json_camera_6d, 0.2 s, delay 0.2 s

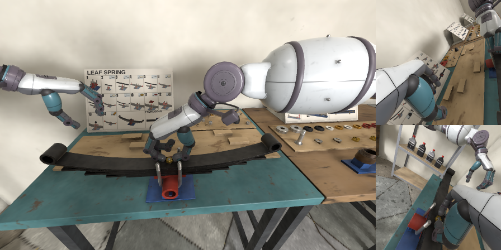R -53 98 412, -7 86 51, -100 -5 -5, 6, tips 24 39 133, 26 77 136, 9 54 93. L -335 -27 481, 19 73 66, -69 57 -45, 57, tips 21 -19 153, 30 -97 155, 6 -96 155. Base. Head -4 31. Camera 394, 0 -86 -52
{"right": {"position": [-0.053, 0.098, 0.412], "rotation": [0.014, 0.516, -0.857, -0.998, -0.052, -0.047], "gripper": 0.006, "thumb": [0.024, 0.039, 0.133], "index": [0.026, 0.077, 0.136], "middle": [0.009, 0.054, 0.093]}, "left": {"position": [-0.335, -0.027, 0.481], "rotation": [0.703, 0.367, -0.609, -0.686, 0.574, -0.447], "gripper": 0.057, "thumb": [0.021, -0.019, 0.153], "index": [0.030, -0.097, 0.155], "middle": [0.006, -0.096, 0.155]}, "base": [0.000, 0.000, 0.000], "head": [-0.070, 0.542]}

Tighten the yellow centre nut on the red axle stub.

{"right": {"position": [-0.055, 0.099, 0.411], "rotation": [0.315, 0.491, -0.812, -0.947, 0.103, -0.306], "gripper": 0.006, "thumb": [0.023, 0.039, 0.133], "index": [0.026, 0.077, 0.136], "middle": [0.009, 0.054, 0.093]}, "left": {"position": [-0.335, -0.027, 0.481], "rotation": [0.703, 0.367, -0.609, -0.686, 0.574, -0.446], "gripper": 0.057, "thumb": [0.021, -0.019, 0.153], "index": [0.030, -0.097, 0.155], "middle": [0.006, -0.096, 0.155]}, "base": [0.000, 0.000, 0.000], "head": [-0.069, 0.542]}
